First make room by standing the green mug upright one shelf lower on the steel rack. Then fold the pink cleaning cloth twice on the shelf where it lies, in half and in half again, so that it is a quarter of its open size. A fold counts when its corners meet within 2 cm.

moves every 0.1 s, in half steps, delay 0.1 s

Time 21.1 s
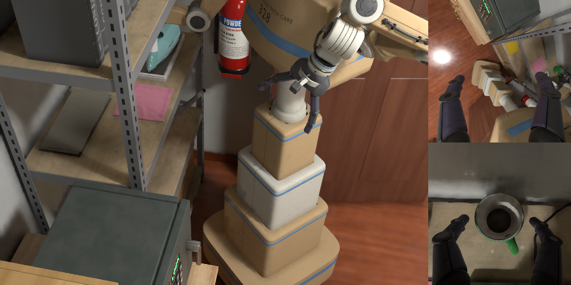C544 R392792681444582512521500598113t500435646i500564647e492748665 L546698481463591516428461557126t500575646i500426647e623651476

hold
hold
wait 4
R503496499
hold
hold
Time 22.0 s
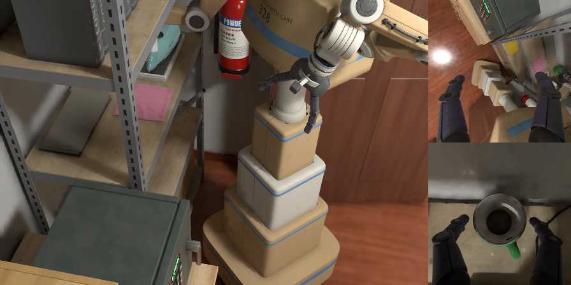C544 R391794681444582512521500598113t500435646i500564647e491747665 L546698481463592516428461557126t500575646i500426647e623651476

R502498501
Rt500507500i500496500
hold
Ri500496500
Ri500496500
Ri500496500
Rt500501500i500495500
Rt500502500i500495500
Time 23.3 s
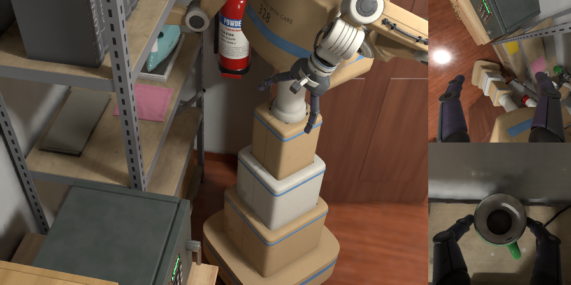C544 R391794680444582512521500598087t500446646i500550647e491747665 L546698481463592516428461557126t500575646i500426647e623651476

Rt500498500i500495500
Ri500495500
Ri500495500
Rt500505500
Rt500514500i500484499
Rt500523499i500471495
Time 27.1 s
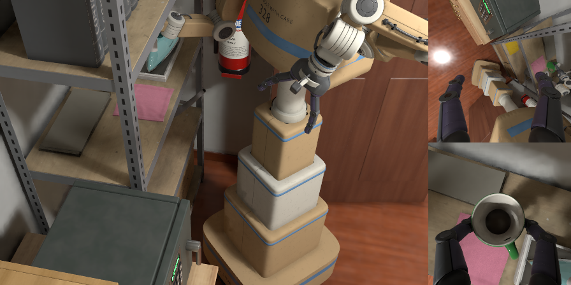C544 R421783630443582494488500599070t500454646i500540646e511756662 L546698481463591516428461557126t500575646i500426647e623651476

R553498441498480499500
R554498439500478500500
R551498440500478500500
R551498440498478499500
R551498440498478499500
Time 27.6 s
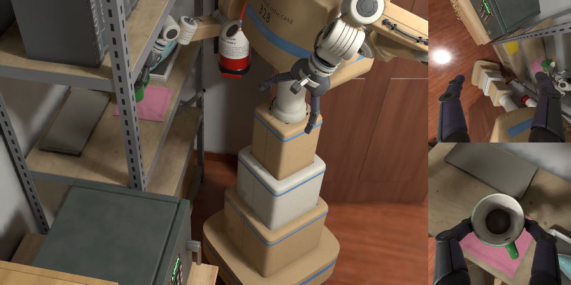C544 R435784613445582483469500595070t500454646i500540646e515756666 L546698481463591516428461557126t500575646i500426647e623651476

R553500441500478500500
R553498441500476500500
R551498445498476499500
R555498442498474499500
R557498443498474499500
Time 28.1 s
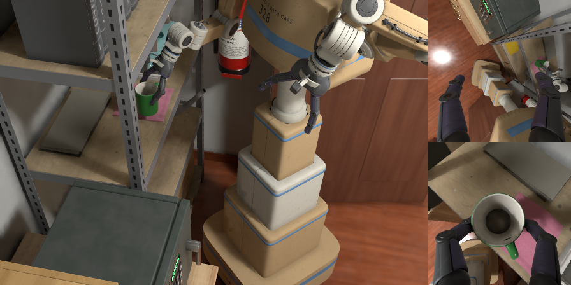C544 R449784596451582471449500586070t500454646i500540646e515756666 L546698481463591516428461557126t500575646i500426647e623651476

R557496447498476499500
R562496450500476500500
R565498454500474500500
R567498459498474499500
R572496461498474499500
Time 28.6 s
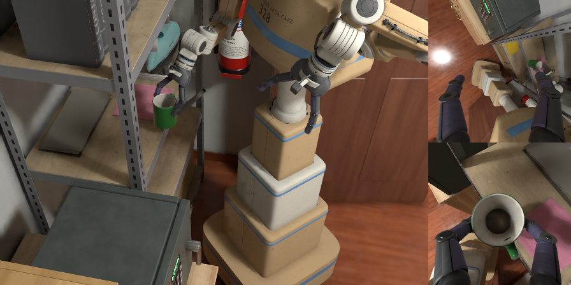C544 R465785581459582460431500572070t500454646i500540646e515757664 L546698481463591516428461557126t500575646i500426647e623651476

R570496465500476500500
R566498470500478500500
R556498476499480497500
R549496481499482497500
R542498487498486499500
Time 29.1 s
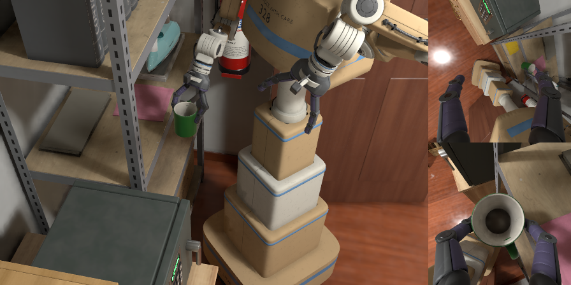C544 R483785572468582453417500556070t500454646i500540646e516757663 L546698481463591516428461557126t500575646i500426647e623651476

R530498492498490499500
R521496497500494500500
R512496499
hold
hold
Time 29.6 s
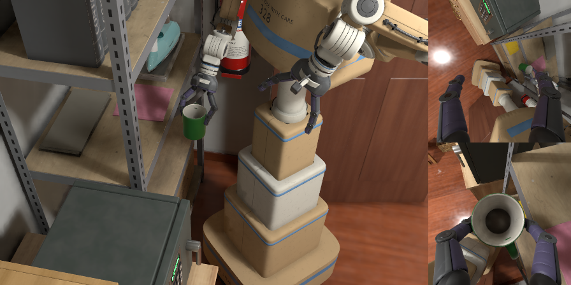C544 R488785569471582451413500550070t500454646i500540646e515757663 L546698481463591516428461557126t500575646i500426647e623651476

hold
hold
R503496504
L500498504
R501502503e509508495 L500502504e498506499
R501508503e509516495 L500510504e498514499
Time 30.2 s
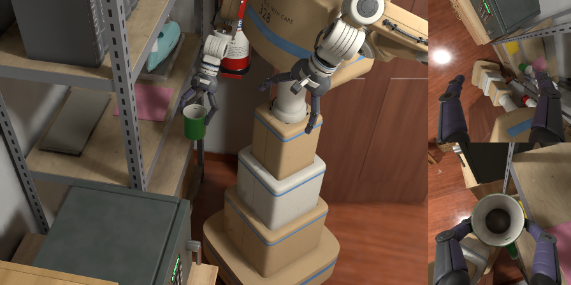C544 R489785569471582450413500550070t500454646i500540646e516757663 L546699481463591516428461557126t500575646i500426647e623651476

R502516505e506522496 L500516504e498520499
R500522504e506528496 L500522504e498526499
R501528503e509534495 L502528505e498532499
R504534502e506540496 L503534504e500538500
R504538502e504542497 L501540503e498542499
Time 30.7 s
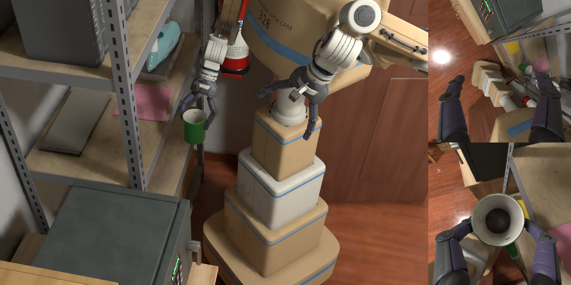C544 R488790569471582450413500550070t500454646i500540646e516763662 L546704481463591516428461557126t500575646i500426647e622658476

R501544503e503542499 L500546504e499546497
R501548503e505542498 L500548504e502546496
R502546505e506542496 L503544504e501546498
R502538505e499540497 L503538504e498542499
R501534503e494538499 L500536504e498538499
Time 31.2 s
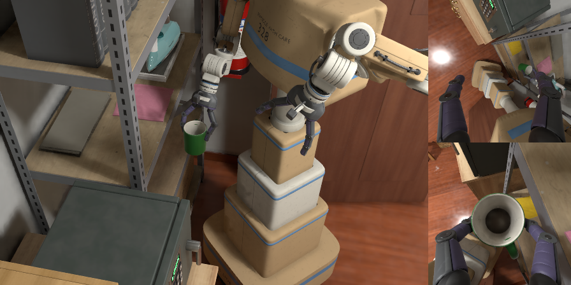C544 R489804569472582450413501550070t500454646i500540646e518775662 L546718481463591516428461557126t500575646i500426647e623670475

R499532502e494538499 L500532504e497536501
R498534504e496540498 L500534504e497538501
R501536503e501542498 L500538504e498542499
R504534502e502540496 L501536503e498540499
R501534503e499540497 L503534504e500538500
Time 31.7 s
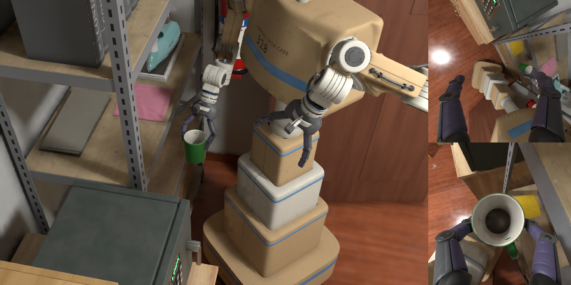C544 R489815569472582450413500550070t500454646i500540646e517786662 L546729481463591516428461557126t500575646i500426647e623681475

R501536503e501540498 L503538504e500540500
R501536503e501540498 L500538504e498540499
R503536504e501540498 L500536504e498538499
R503534504e501540498 L500534504e498538499
R501534503500500500500e501540498 L501534503e498538499
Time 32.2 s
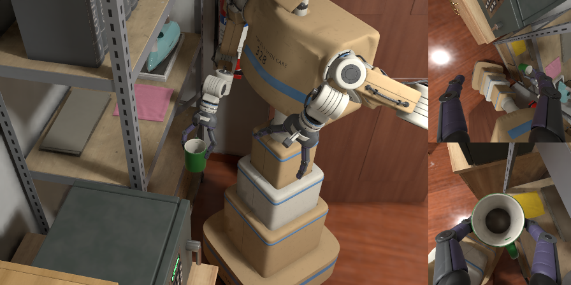C544 R489826569472582450413500550070t500454646i500540646e517797662 L546740481463591516428461557126t500575646i500426647e623692475

R501534503e499540497 L501534503e498538499
R501534503e499540497 L501536503e498538499
R501536503e499540497 L500536504e498540499
R501534503e496540498 L500534504e498538499
R503538504e498542499 L501540503e498542499
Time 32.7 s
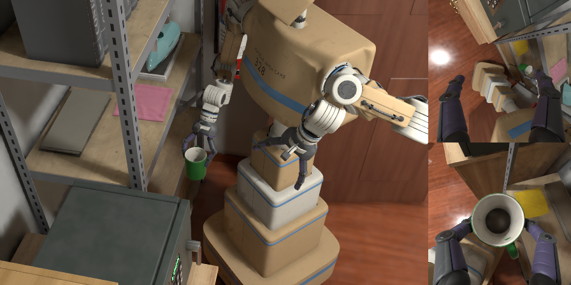C544 R489837569472582450413500550070t500454646i500540646e516807662 L546750481463591516428461557126t500575646i500426647e623703475

R501536503e499540497 L501538503e498540499
R501534503e496540498 L501536503e498538499
R501538503e496540498 L500538504e498540499
R501536503e496540498 L500536504e498540499
R501538503e498540499 L501538503e498542499
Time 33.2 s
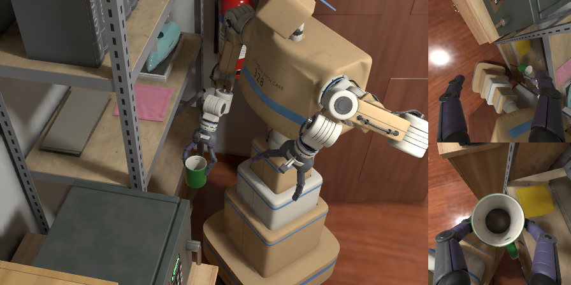C544 R489847569472582450413500550070t500454646i500540646e515818662 L546761481463591516428461557126t500575646i500426647e623714475

R501536503e496540498 L501536503e498540499
R501534503e496540498 L500536504e498540499
R503536504e495540497 L502536505e498540499
R501536503e495540497 L501536503e498540499
R502534501e494540499 L501536503e498540499
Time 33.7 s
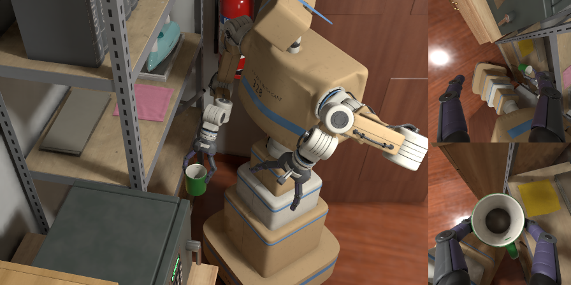C544 R489859570472582450413500550070t500454646i500540646e514829662 L546773481463591516428461557126t500575646i500426647e623725475

R501534503e494538499 L501536503e498540499
R501536503e494540499 L501538503e498540499
R501534503e492540498 L501536503e498540499
R501536503e490540497 L500536504e498540499
R502534501e490538497 L500534504e498538499
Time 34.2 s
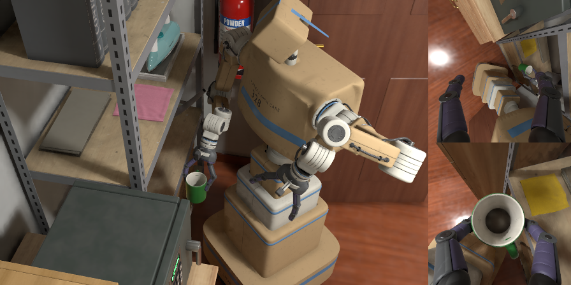C544 R489869570472582450413500550070t500454646i500540646e511840663 L546783481463591516428461557126t500575646i500426647e623737474

R501534503e489538499 L501536503e498540499
R501532503e487538498 L501532503e498540499
R502526501e479536497 L503526504e496536500
R501520503e479530497 L501520503e497528501
R501512503e491520496 L500514504e497518501
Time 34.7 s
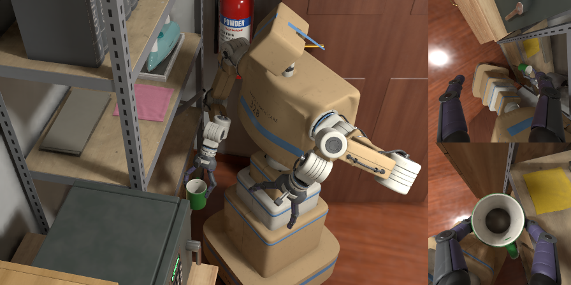C544 R489880569472582450413500550070t500454646i500540646e506850663 L546793481463591516428461557126t500575646i500426647e622747474

R504506502 L500508504
L501502503
hold
hold
R499498502
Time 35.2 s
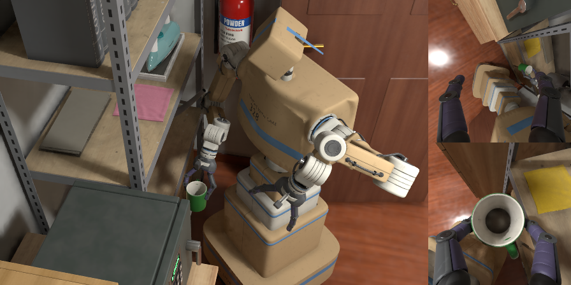C544 R489882570472582450413500550070t500454646i500540646e505852662 L546796481463591516428461557126t500575646i500426647e622750474

R492500503500502500500
R483502507500506500500
R472506511500508500500
R460508514500512500500
R451514519500516500500
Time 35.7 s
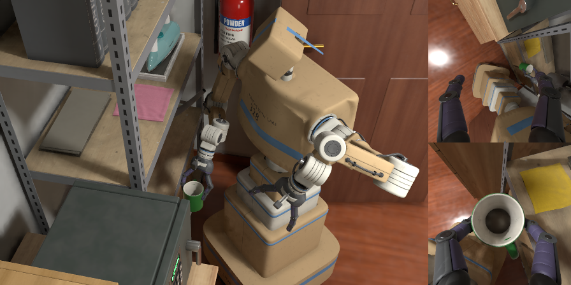C544 R485883570470582452415500553070t500454646i500540646e509853662 L546796481463591516428461557126t500575646i500426647e622750474

R442516523500518500500
R440518529503518499500
R440516531502520501500
R442512537500522500500
R444510542500522500500
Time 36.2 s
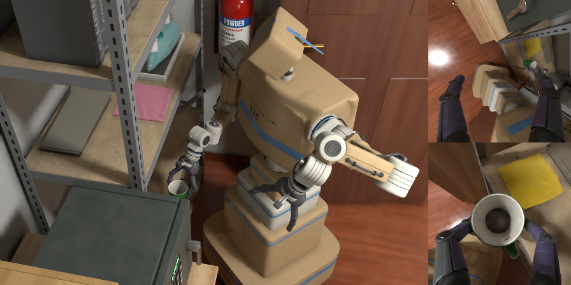C544 R470889577463583458425500566070t500454646i500540646e520855660 L546796481463591516428461557126t500575646i500426647e622750474

R451506545502522501500
R452504553502524501500
R456504554500524500500
R459502553500524500500
R460500556501524498500
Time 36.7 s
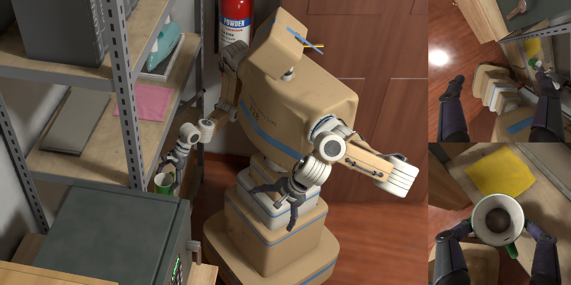C544 R456891590456584467441501581070t500454646i500540646e522855660 L546796481463591516428461557126t500575646i500426647e622750474

R459500558501524498500
R460502554500522500500
R458502555502522501500
R465502550502518501500
R468504542500514500500
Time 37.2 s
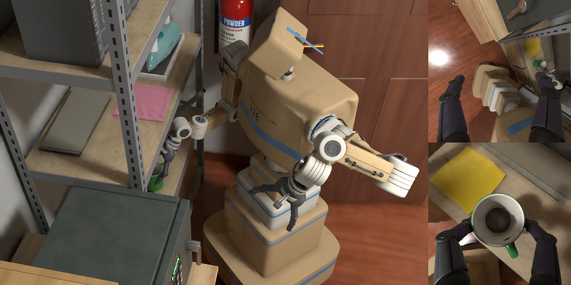C544 R444892605451584478460501592070t500454646i500540646e522855661 L546796481463591516428461557126t500575646i500426647e622750474

R475510534500512500500e504506487
R482514524500508500500
R488514516500504500500
R493510510
R497508505
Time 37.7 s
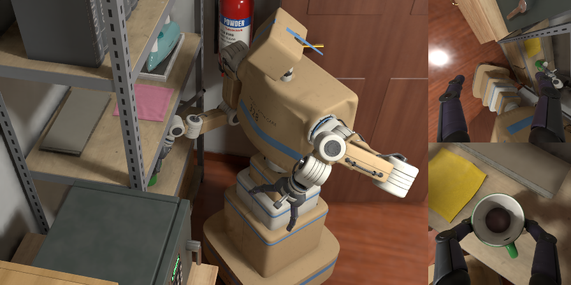C544 R438896613449584482468501595070t500454646i500540646e525856656 L546796481463591516428461557126t500575646i500426647e622750474

R501506503
R502506501
R501504503
R501502503
R501502503
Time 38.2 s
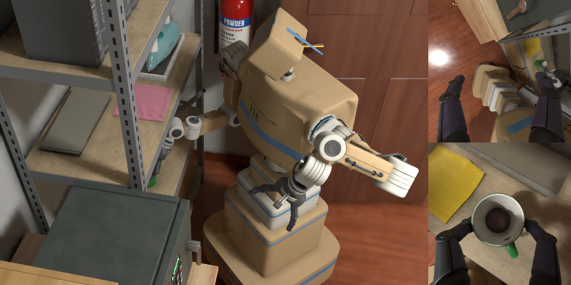C544 R437899613449584483469501595070t500454646i500540646e526856655 L546796481463591516428461557126t500575646i500426647e622750474

hold
hold
hold
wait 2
R499498502
hold
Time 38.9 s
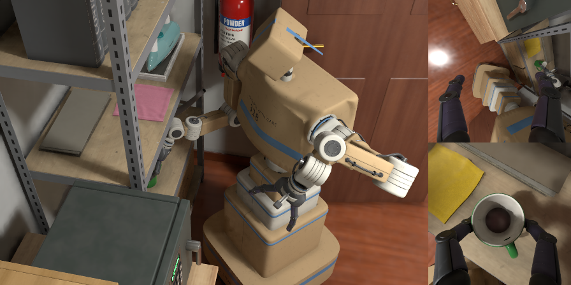C544 R437899613449584483469501595070t500454646i500540646e526857655 L546796481463591516428461557126t500575646i500426647e622750474

hold
hold
R501498503
R501500503
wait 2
R501502503t500514499i500480497
Rt500499500i500499500
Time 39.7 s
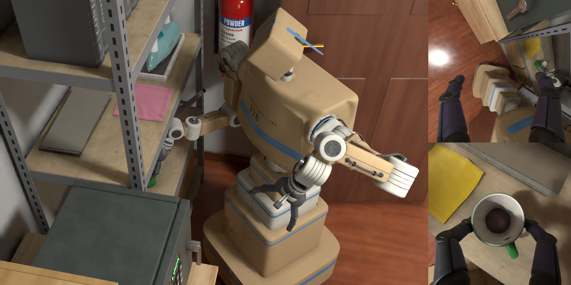C544 R437900613449584483469501595070t500454646i500540646e526856654 L546796481463591516428461557126t500575646i500426647e622750474

R502500501t500498500i500502500
Rt500497500i500504500e493500510
Rt500491500i500512500
Rt500482500i500522500
Rt500488500i500517500
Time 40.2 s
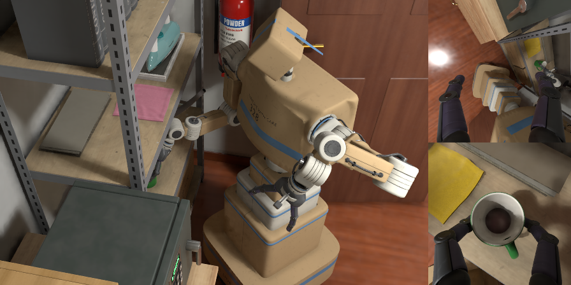C544 R437900613449584483469500595077t500450646i500544646e526856656 L546796481463591516428461557126t500575646i500426647e622750474

Rt500495500i500509500
Rt500501500
hold
hold
hold
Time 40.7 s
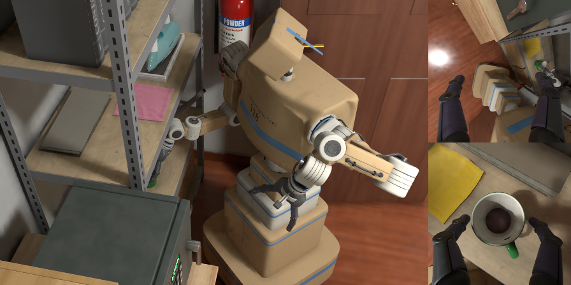C544 R437900613449584483469501595109t500437646i500563647e526856656 L546796481463591516428461557126t500575646i500426647e622750474

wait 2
R506488505
R514474507
R522460510
R528454511
R540448504498492504500
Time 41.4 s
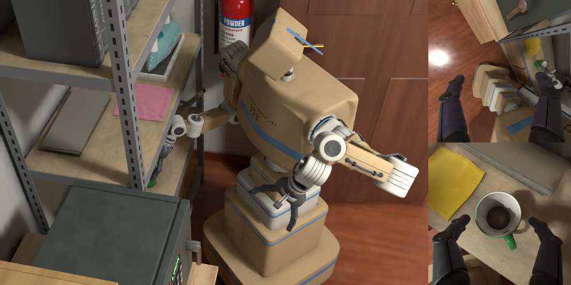C544 R440895614449584483469501595109t500437646i500563647e526856660 L546796481463591516428461557126t500575646i500426647e622750474

R548448492499482506500
R553464468498476504500
R555484447499470502500
R554490435499468502500
R556492429499468502500
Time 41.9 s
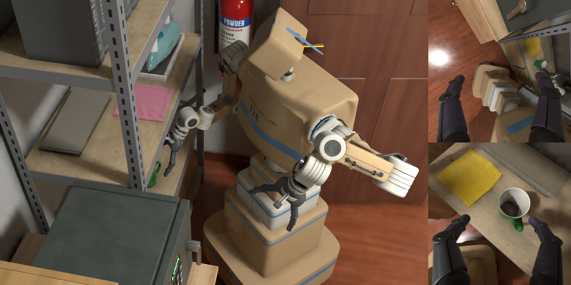C544 R453885608450582473453500588109t500437646i500563647e524854672 L546796481463591516428461557126t500575646i500426647e622750474

R558492430498470499500
R564494433498468499500
R567492435498468499500
R568492437498470499500
R566492441498472499500
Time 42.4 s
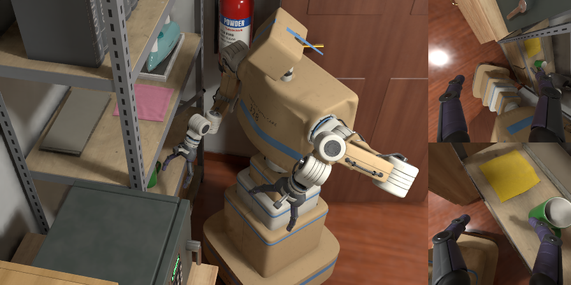C544 R469884589459582459429500571109t500437646i500563647e518854672 L546796481463591516428461557126t500575646i500426647e622750474

R568492442498472499500
R560494449500476500500
R551496458500480500500
R539496470498486499500
R532496480498490499500
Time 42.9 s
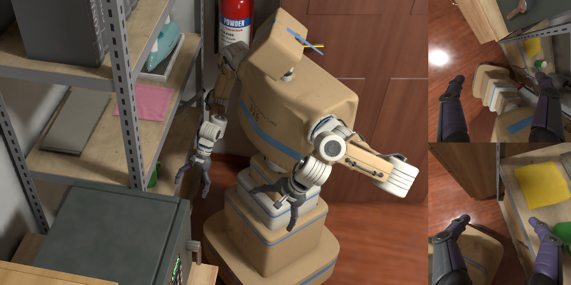C544 R484883575469582451415499552109t500437646i500563647e510853667 L546796481463591516428461557126t500575646i500426647e622750474

R518496491
hold
hold
hold
R502498501
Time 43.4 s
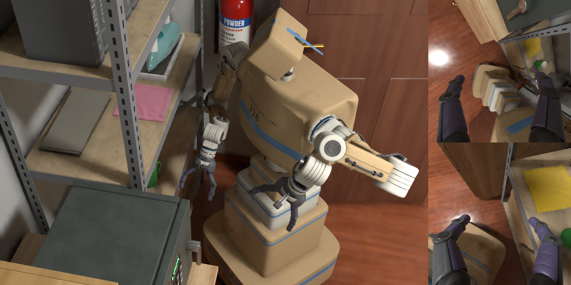C544 R488883572472582450413500549109t500437646i500563647e508853665 L546796481463591516428461557126t500575646i500426647e622750474

hold
R502494501 L501494503
R502486501e522496495 L503486504e500490500
R501480503e527488495 L502480505e502482501
R504476502500500500500e518480495 L501474503e500476500
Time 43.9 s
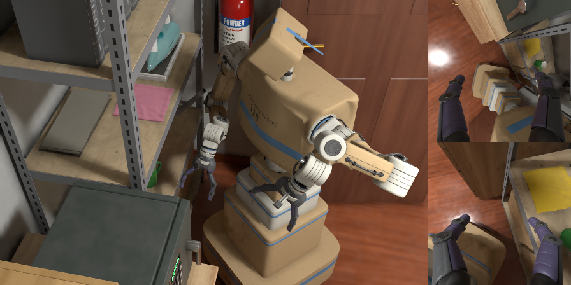C544 R488882571472582449413500548109t500437646i500563647e510853665 L546795481463591516428461557126t500575646i500426647e622749474

R502470501e511474496 L501470503e499470502
R499464502e511468496 L501462503e499464502
R501458503e511464496 L500456504e499460502
R502452501e507462495 L500452504e499458502
R501448503e499460493 L501448503e496454503
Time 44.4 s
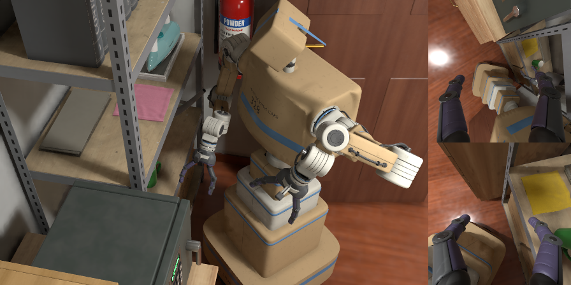C544 R488873571472582449413500548109t500437646i500563647e513845664 L546786481463591516428461557126t500575646i500426647e622740475

R501452503e503460495 L501452503e499456502
R501454503e509460495 L501452503e499456502
R501454503e509462495 L501454503e499458502
R502458501e511462496 L501458503e500460500
R502460501e512462494 L501460503e500462500
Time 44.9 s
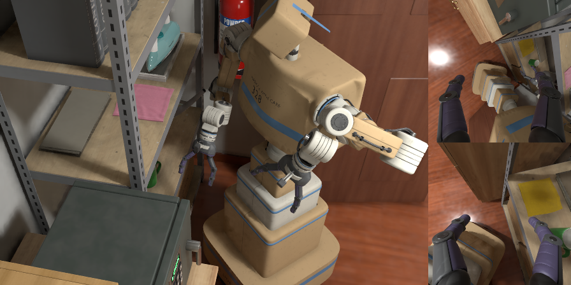C544 R488860571472582450412500548109t500437646i500563647e514834664 L546773481463591516428461557126t500575646i500426647e622727476

R501458503e509462495 L501458503e500460500
R501456503e506462496 L500456504e499460502
R499456502e506460496 L500456504e500460500
R501458503e507460495 L501456503e500460500
R501458503e509460495 L501456503e500460500
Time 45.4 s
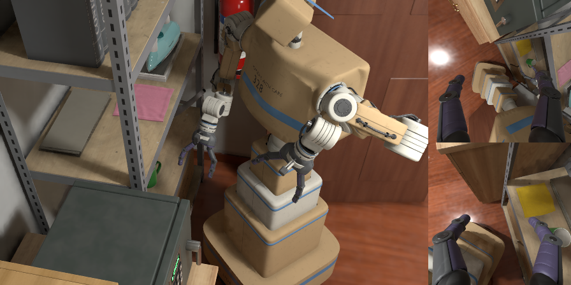C544 R488849571472582450413500548109t500437646i500563647e516823663 L546762481463591516428461557126t500575646i500426647e622716476

R501458503e506460496 L500456504e497458501
R501458503e506460496 L498456504e498458499
R502454501e504460497 L499454502e500458500
R502454501e504460497 L501454503e500460500
R501458503e506462496 L502458505e500460500
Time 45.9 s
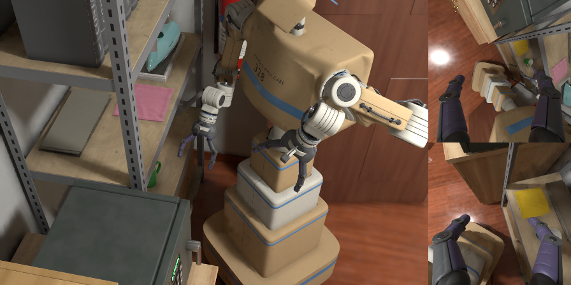C544 R488838571472582450412500548109t500437646i500563647e517811663 L546750481463591516428461557126t500575646i500426647e622704476

R501460503e509462495 L500460504e500462500
R501460503e509462495 L501460503e500462500
R501456503e502460496 L501454503e500460500
R501456503e502460496 L501456503e498460499
R501454503e502458496 L500454504e498458499
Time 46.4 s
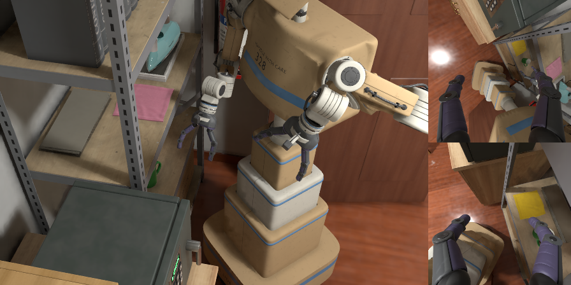C544 R488827571472582449413500548109t500437646i500563647e518800662 L546739481463591516428461557126t500575646i500426647e622693476

R501456503e506458496 L500456504e500458500
R501456503e506458496 L501454503e500458500
R501456503e504458497 L501454503e500458500
R501456503e502460496 L500454504e500458500
R501454503e502460496 L500454504e500458500
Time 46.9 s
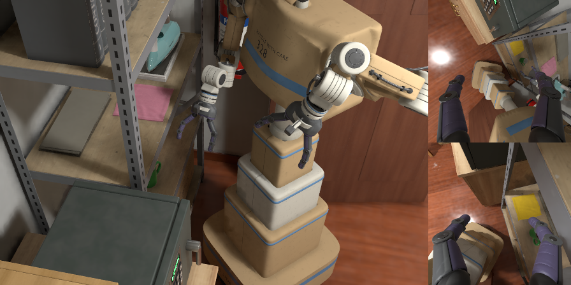C544 R488816571472582449412500548109t500437646i500563647e519789662 L546729481463591516428461557126t500575646i500426647e622682476

R503456504e502460496 L500456504e500458500
R503458504e504460497 L501456503e500460500
R501456503e502460496 L501454503e498460499
R501458503e504460497 L500458504e500460500
R501456503e502460496 L500456504e500460500
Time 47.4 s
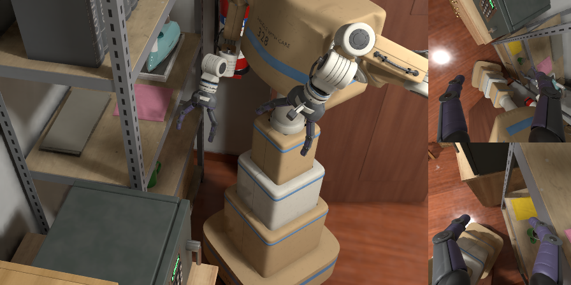C544 R489805571472582449412500548109t500437646i500563647e519777662 L546717481463591516428461557126t500575646i500426647e622670476

R501452503e500458496 L501452503e500458500
R501454503e502458496 L501454503e500458500
R501458503e504460495 L502458505e500460500
R501458503e504460495 L502456505e500460500
R503462504e508460497 L500460504e498462499
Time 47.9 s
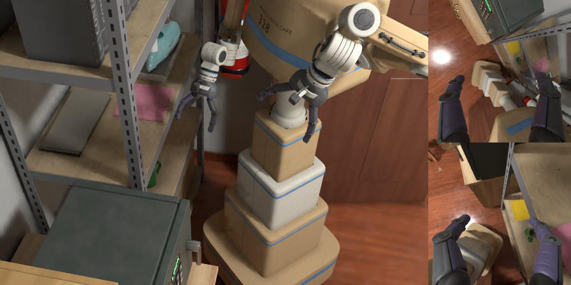C544 R488792571472582449413500548109t500437646i500563647e520765661 L546705481463591516428461557126t500575646i500426647e622658476

R501466503e520460496 L500464504e501464498
R501472503e520468496 L501472503e501470498
R501478503e508480497 L501478503
R501484503 L500484504
Re499496497
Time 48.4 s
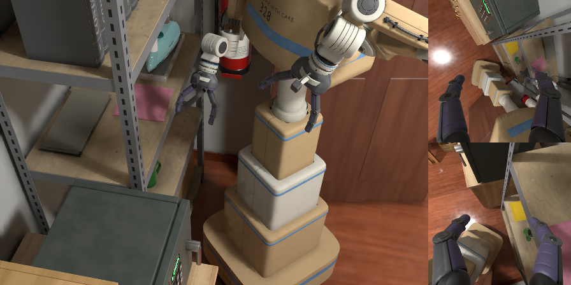C544 R489784571472582450412500548109t500437646i500563647e523756661 L546697481463591516428461557126t500575646i500426647e622650476

Re509498495
hold
hold
hold
R492498507500504500500t500504500i500497500
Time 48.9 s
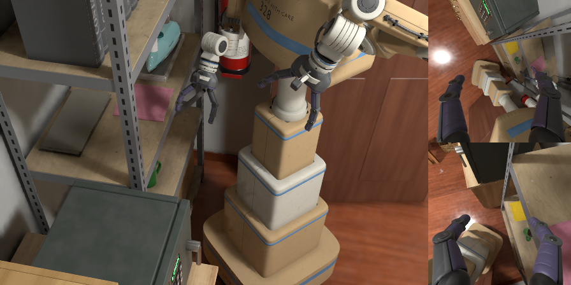C544 R489783571472582449413500548109t500437646i500563647e523755661 L546696481463591516428461557126t500575646i500426647e622649476

R482500509503508499500t500512500i500489500
R474502512504514497500
R468504516504518497500t500508500i500489500
R458508522506522496500t500504500i500489500 L503496504
R453508524507526495500t500504500i500489500
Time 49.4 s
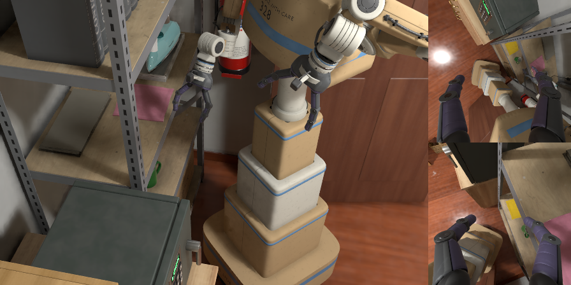C544 R483784573469583454418500557086t500449646i500552647e517755661 L546696481463591516428461557126t500575646i500426647e622649476

R451508523507528495500t500505500i500489500
R451508523507530495500t500507500i500488500
R455508525507528495500t500508500i500488500
R457508526507528495500t500508500i500488500
R457508524506528492500t500511500i500489500
